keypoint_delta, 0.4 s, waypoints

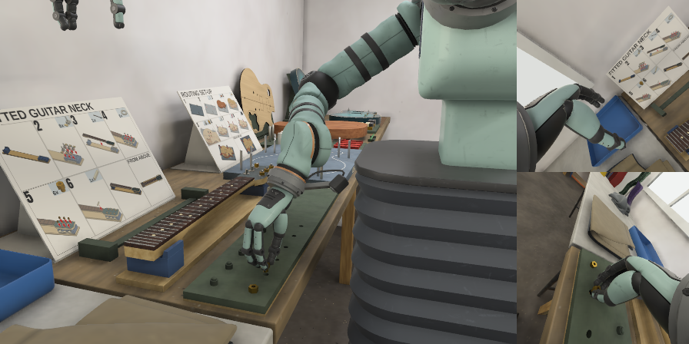R 13 304 644, 0 100 0, -76 0 -65, 6, tips 13 31 104, 20 49 105, 5 49 106. L -227 -60 630, 0 100 0, 94 0 -34, 70, tips 12 2 105, 18 -80 105, 3 -81 105. Base. Camera 329, 0 24 97, 100 0 0

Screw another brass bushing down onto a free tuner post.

R500488500495500496504500504t500508497i499497498m500494497 L500500500500500501500500501t500499500i500500500m500500500 B500500500
